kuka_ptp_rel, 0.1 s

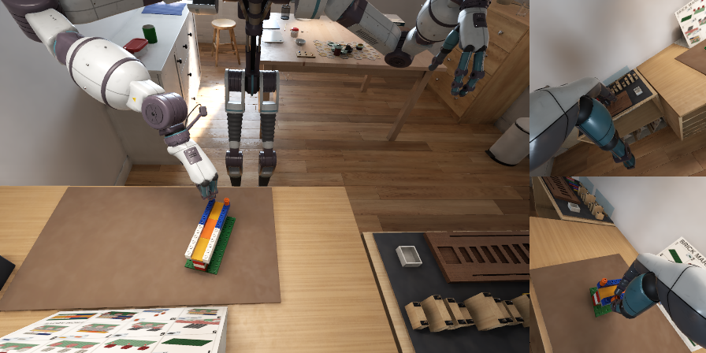R joints 98 55 -104 112 57 -42 38, 664 -157 145, -1 1 -100, 83 55 -1, 2, tips 21 43 153, 24 75 155, 9 55 83. L joints 9 60 45 127 71 -100 14, 454 545 412, 0 0 -100, -100 0 0, 119, tips 21 13 152, 30 -130 154, 6 -130 154. Torso joints 530. Base. Camera 1140 -51 748, -66 9 -74, 6 100 6

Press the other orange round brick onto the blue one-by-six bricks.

R: PTP_REL {A1 -0.37, A2 -0.15, A3 0.01, A4 0.07, A5 -0.64, A6 0.15, A7 0.23}
R: GRIP(0.0)
